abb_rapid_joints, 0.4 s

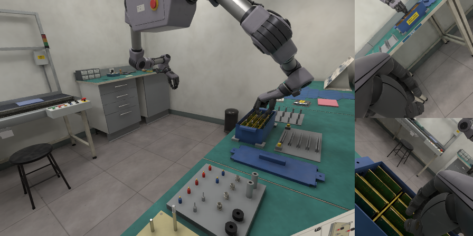R joints -21 50 89 95 -85 -116, 208 -431 102, -3 16 -99, -25 95 16, 5, tips 15 37 124, 21 57 125, 5 57 125, -11 41 64, -27 38 57. L joints 8 26 86 68 -96 -95, 407 324 133, 5 -9 -99, 10 99 -9, 8, tips 15 -35 124, 21 -58 125, 5 -58 125, -11 -40 66, -27 -38 59. Torso joints 645. Base. Camera -670 -659 427, 69 62 -36, 65 -76 -6
T_ROB_R: MoveAbsJ [-20.7,50.0,89.0,94.9,-85.2,-116.4], vmax, fine, tool0;
T_ROB_R: g_MoveTo 5.1;
T_ROB_R: Set_thumb [14.9,37.0,123.9];
T_ROB_R: Set_index [21.3,57.3,125.1];
T_ROB_R: Set_middle [5.0,56.9,124.8];
T_ROB_R: Set_ring [-11.4,40.5,64.0];
T_ROB_R: Set_little [-27.2,38.1,57.3];
T_ROB_L: MoveAbsJ [8.0,26.2,85.7,68.4,-95.8,-94.9], vmax, fine, tool0;
T_ROB_L: g_MoveTo 7.9;
T_ROB_L: Set_thumb [15.0,-35.4,124.2];
T_ROB_L: Set_index [21.5,-58.5,125.0];
T_ROB_L: Set_middle [5.0,-58.3,125.4];
T_ROB_L: Set_ring [-11.3,-40.1,65.6];
T_ROB_L: Set_little [-27.1,-37.6,59.2];
Set_torso [644.5];
Set_base [0.0,0.0,0.0];

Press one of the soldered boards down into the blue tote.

T_ROB_R: MoveAbsJ [-25.6,56.0,92.7,102.7,-75.3,-109.5], vmax, fine, tool0;
T_ROB_R: g_MoveTo 10.7;
T_ROB_R: Set_thumb [14.8,33.6,123.9];
T_ROB_R: Set_index [21.4,60.2,125.1];
T_ROB_R: Set_middle [5.0,59.9,124.8];
T_ROB_R: Set_ring [-11.5,39.9,65.8];
T_ROB_R: Set_little [-27.4,37.7,59.1];
T_ROB_L: MoveAbsJ [8.0,26.2,85.8,68.3,-95.8,-94.9], vmax, fine, tool0;
T_ROB_L: g_MoveTo 8.0;
T_ROB_L: Set_thumb [14.7,-35.9,124.2];
T_ROB_L: Set_index [21.3,-58.5,125.0];
T_ROB_L: Set_middle [5.0,-58.4,125.4];
T_ROB_L: Set_ring [-11.4,-40.1,65.7];
T_ROB_L: Set_little [-27.6,-37.5,58.8];
